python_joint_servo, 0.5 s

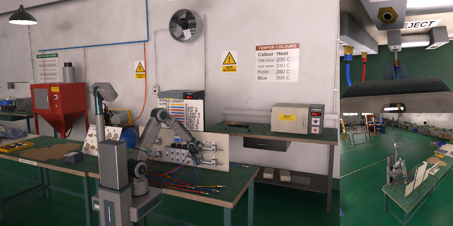R joints 13 30 -12 109 54 22 -70, 612 -182 888, 50 1 -87, 2 -100 -1, 14. Torso joints 455. Base. Camera -1316 -1062 1625, 85 50 -16, 50 -87 -3
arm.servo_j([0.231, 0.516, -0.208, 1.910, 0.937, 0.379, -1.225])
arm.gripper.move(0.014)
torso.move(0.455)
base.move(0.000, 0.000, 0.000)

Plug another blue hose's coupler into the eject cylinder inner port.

arm.servo_j([0.213, 0.532, -0.223, 1.879, 0.918, 0.392, -1.194])
arm.gripper.move(0.000)
